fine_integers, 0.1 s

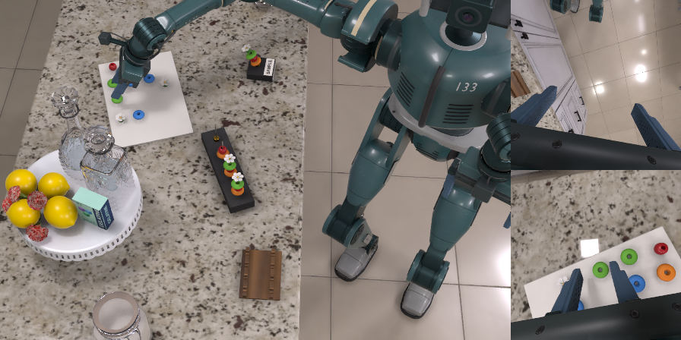R 401 -716 62, 30 -39 -87, -80 -60 0, 40. L 434 206 353, 0 0 -100, 0 100 0, 110. Base. Camera 1266 259 1526, -48 -31 -83, -55 84 0
40112,-71632,6222,25414,-12651,6702,4021,43407,20649,35337,-10,31411,-7,11000,0,0,0

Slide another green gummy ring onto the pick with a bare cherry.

40193,-72373,5718,25218,-12745,6714,4021,43404,20668,35332,-11,31415,-5,11000,5,-2,0
